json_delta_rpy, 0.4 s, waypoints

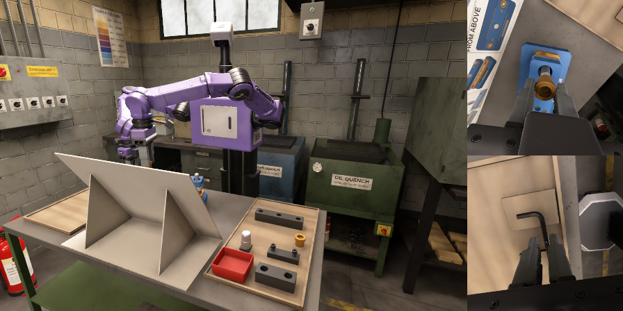R 406 -293 49, 0 -1 -100, -100 -8 0, 15. L 526 -64 173, 0 0 -100, -92 -38 0, 29. Base. Camera 1122 577 453, -85 -43 -30, -45 89 -1

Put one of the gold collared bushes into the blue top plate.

{"right": {"position": {"x": -0.2, "y": 0.2, "z": 0.8}}, "left": {"position": {"x": -0.8, "y": 0.6, "z": -31.0}, "rotation": {"roll": -0.1, "pitch": -0.8, "yaw": -0.3}, "grip": 0.00}}
